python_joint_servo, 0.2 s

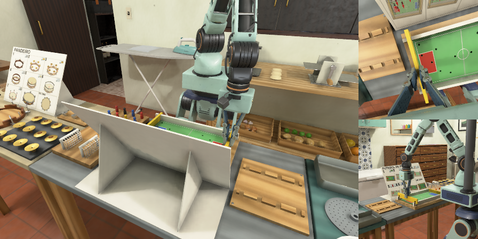R joints -38 28 -10 120 9 33 22, 389 203 900, 0 0 -100, -1 -100 0, 9. Torso joints 379. Base. Camera 960 274 1296, -79 -36 -50, -42 91 1
arm.servo_j([-0.666, 0.486, -0.180, 2.097, 0.164, 0.572, 0.376])
arm.gripper.move(0.009)
torso.move(0.379)
base.move(0.000, 0.000, 0.000)

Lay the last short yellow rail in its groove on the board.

arm.servo_j([-0.665, 0.493, -0.179, 2.098, 0.164, 0.564, 0.374])
arm.gripper.move(0.000)
